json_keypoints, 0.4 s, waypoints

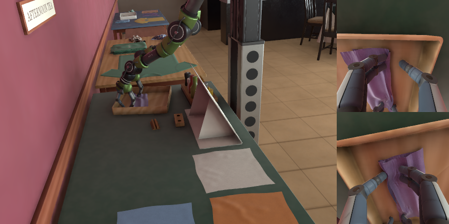R 505 -197 29, -1 0 -100, -97 26 1, 26, tips 0 -22 145, 12 21 147, -12 21 146. L 553 -24 29, -2 1 -100, 96 -26 -2, 26, tips 0 22 145, 12 -21 146, -12 -20 147. Base. Camera 450 1635 743, -7 -90 -42, -99 11 -7
{"right": {"points": [506.9, -197.2, 148.9, 527.4, -202.6, 28.5, 483.0, -190.7, 29.2], "thumb": [0.0, -22.1, 145.4], "index": [11.5, 20.9, 146.7], "middle": [-11.5, 21.0, 146.4]}, "left": {"points": [554.9, -24.9, 149.2, 574.6, -30.0, 28.7, 530.6, -18.1, 29.6], "thumb": [0.0, 21.9, 145.4], "index": [11.5, -21.2, 146.3], "middle": [-11.5, -20.3, 146.6]}, "base": [0.0, 0.0, 0.000]}

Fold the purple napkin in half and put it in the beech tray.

{"right": {"points": [506.0, -191.1, 206.3, 526.9, -195.8, 86.0, 481.9, -185.3, 86.7], "thumb": [0.0, -22.9, 145.5], "index": [11.5, 21.4, 146.8], "middle": [-11.5, 21.3, 146.2]}, "left": {"points": [551.2, -19.1, 207.0, 571.2, -23.5, 86.6, 526.8, -13.1, 87.5], "thumb": [0.0, 22.6, 145.6], "index": [11.5, -21.4, 146.2], "middle": [-11.5, -20.9, 146.8]}, "base": [-0.1, 0.0, 0.000]}
